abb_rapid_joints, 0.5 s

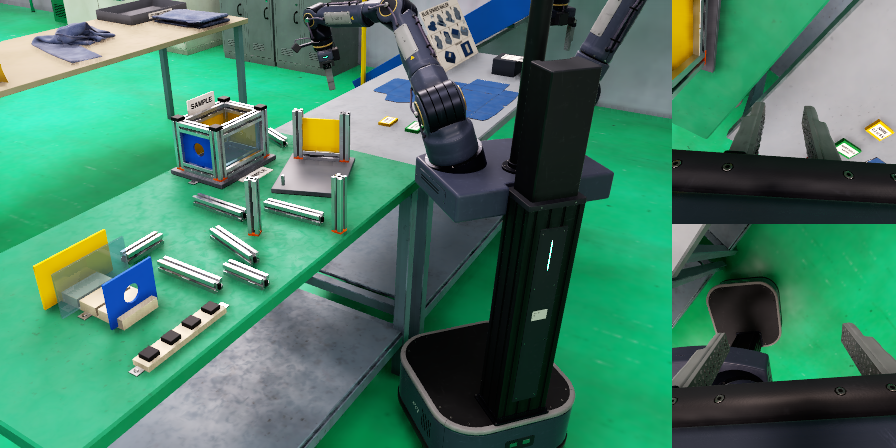R joints -14 -6 -12 106 -22 82 5, 333 -296 351, 0 0 -100, 0 -100 0, 110. L joints -10 59 -62 50 41 89 44, 600 332 216, -5 -19 -98, 97 -24 0, 36. Torso joints 595. Base. Camera -1457 961 888, 83 -26 -49, -30 -95 0
T_ROB_R: MoveAbsJ [-14.4,-6.4,-12.3,105.7,-21.6,82.0,5.5], vmax, fine, tool0;
T_ROB_R: g_MoveTo 110.0;
T_ROB_L: MoveAbsJ [-9.8,59.3,-62.5,49.6,40.7,89.2,44.1], vmax, fine, tool0;
T_ROB_L: g_MoveTo 35.9;
Set_torso [595.0];
Set_base [0.0,0.0,0.0];

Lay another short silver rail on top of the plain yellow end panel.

T_ROB_L: MoveAbsJ [-2.6,64.2,-60.6,41.0,36.4,84.8,28.1], vmax, fine, tool0;
T_ROB_L: g_MoveTo 51.6;
